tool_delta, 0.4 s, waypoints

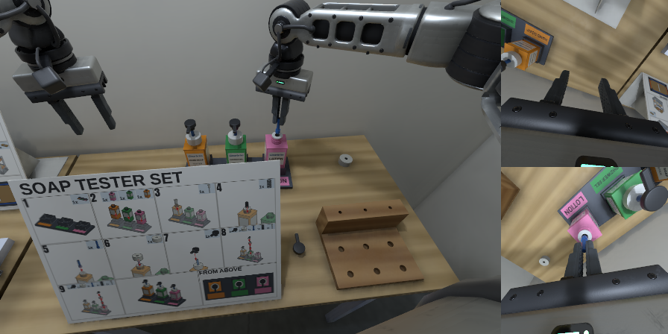R 71 343 460, 0 100 -1, -92 0 40, 7. L -313 287 364, 0 100 0, -96 0 -28, 50. Base. Head -17 49. Camera 539, 0 75 66, 100 0 0

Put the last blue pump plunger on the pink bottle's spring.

R499500502500500500493 L500500500 B500500500
